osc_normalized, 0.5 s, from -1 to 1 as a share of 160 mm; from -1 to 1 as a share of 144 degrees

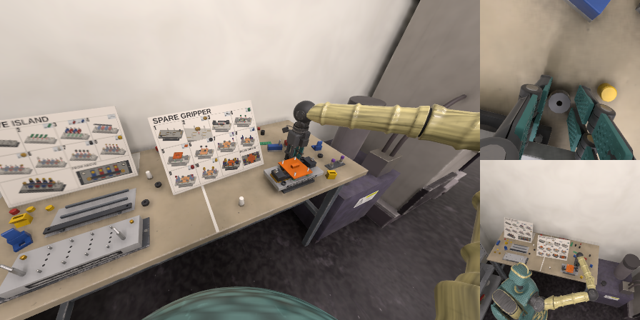R 752 -248 23, 0 0 -100, 40 -91 0, 31. Base. Camera 136 0 502, 78 1 -63, 1 -100 0

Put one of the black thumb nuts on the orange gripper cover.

[0.002, 0.001, 0.036, 0.000, 0.000, 0.000, 1.00, 0.000, 0.000, 0.000]
